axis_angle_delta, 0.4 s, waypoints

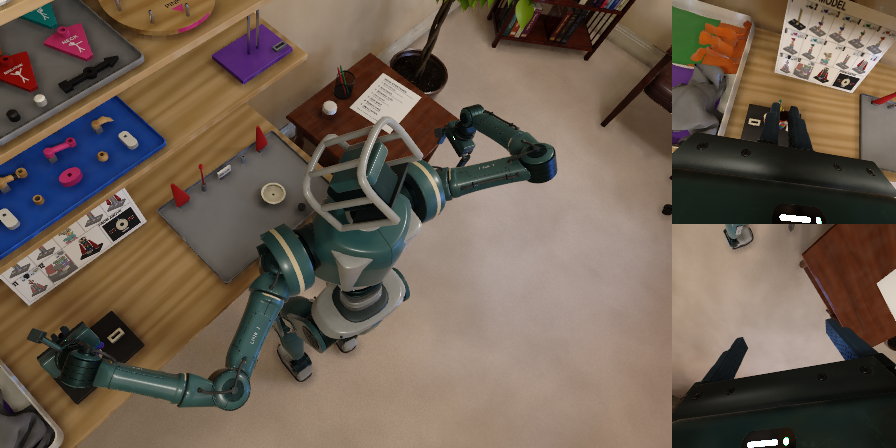R 169 -518 227, 0 0 -100, 98 -17 0, 110. L 166 733 346, 69 18 -70, 25 -97 1, 13. Base. Camera -331 508 1553, 31 -36 -88, -54 -83 15

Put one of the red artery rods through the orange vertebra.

right position: 0.0 0.0 -0.1
left position: 2.2 2.9 -0.6; rotation: 0.55 0.65 0.52 0.7; gripper: 1.1
base: 0.0 0.0 0.0
